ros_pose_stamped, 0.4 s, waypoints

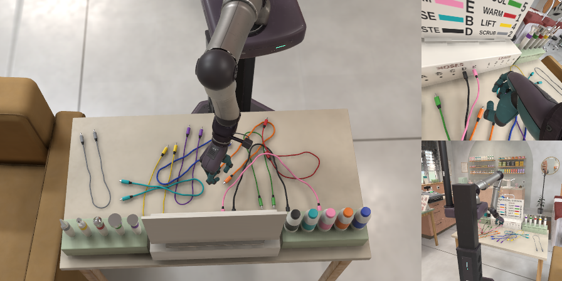R 411 -151 889, 19 22 -96, 54 -84 -8, 12, tips 17 28 106, 17 67 108, 6 44 74, -10 41 66, -22 39 60. Base. Camera 1097 -319 2581, -44 8 -90, 22 98 -1
pose: {position: {x: 0.4113, y: -0.1513, z: 0.8892}, orientation: {x: -0.951, y: -0.275, z: -0.121, w: 0.080}}
gripper: {position: 0.0124}
thumb: {thumb_x: 0.0170, thumb_y: 0.0278, thumb_z: 0.1061}
index: {index_x: 0.0172, index_y: 0.0669, index_z: 0.1080}
middle: {middle_x: 0.0064, middle_y: 0.0435, middle_z: 0.0741}
ring: {ring_x: -0.0098, ring_y: 0.0406, ring_z: 0.0655}
little: {little_x: -0.0215, little_y: 0.0392, little_z: 0.0596}
base: {forward: 0.0000, left: 0.0000, turn_left: 0.000}

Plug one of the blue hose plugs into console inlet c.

pose: {position: {x: 0.3659, y: -0.1392, z: 0.8800}, orientation: {x: -0.849, y: -0.502, z: -0.124, w: 0.105}}
gripper: {position: 0.0127}
thumb: {thumb_x: 0.0171, thumb_y: 0.0278, thumb_z: 0.1062}
index: {index_x: 0.0171, index_y: 0.0667, index_z: 0.1080}
middle: {middle_x: 0.0057, middle_y: 0.0438, middle_z: 0.0738}
ring: {ring_x: -0.0098, ring_y: 0.0406, ring_z: 0.0649}
little: {little_x: -0.0213, little_y: 0.0393, little_z: 0.0596}
